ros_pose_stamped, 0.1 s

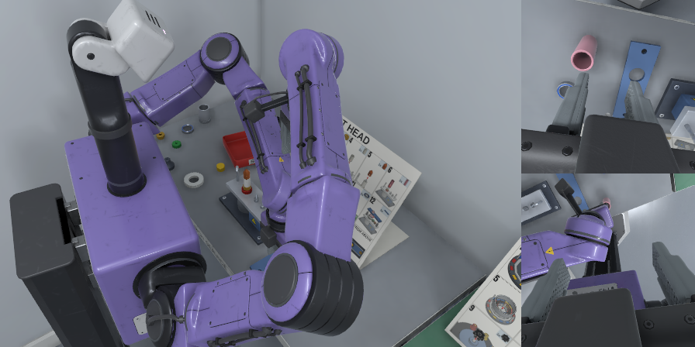R 341 -110 444, 0 0 -100, 0 -100 0, 94. L 328 -68 128, 0 1 -100, -18 98 1, 43. Base. Camera 24 -636 1014, 29 65 -70, 91 -41 0
right_pose: {position: {x: 0.3414, y: -0.1100, z: 0.4435}, orientation: {x: 1.000, y: 0.001, z: 0.001, w: 0.000}}
right_gripper: {position: 0.0940}
left_pose: {position: {x: 0.3276, y: -0.0681, z: 0.1275}, orientation: {x: 0.089, y: -0.996, z: -0.005, w: 0.001}}
left_gripper: {position: 0.0429}
base: {forward: 0.0000, left: 0.0000, turn_left: 0.000}

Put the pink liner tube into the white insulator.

right_pose: {position: {x: 0.3413, y: -0.1097, z: 0.4436}, orientation: {x: 1.000, y: 0.001, z: 0.001, w: 0.000}}
left_pose: {position: {x: 0.3241, y: -0.1028, z: 0.1114}, orientation: {x: 0.159, y: -0.987, z: 0.001, w: 0.000}}
